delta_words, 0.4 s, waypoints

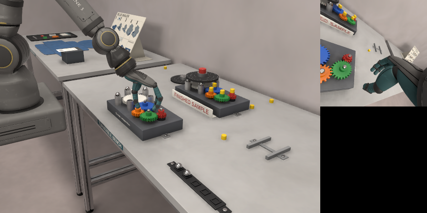R -40 334 783, 0 100 -1, 99 -1 -13, 37, tips 13 14 105, 18 64 106, 3 64 106. Base. Camera 457, 0 40 92, 100 0 0

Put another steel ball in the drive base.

R right 31 down 13 near 56 ccw 2 open 1t500500500i500500500m500500500 B500500500
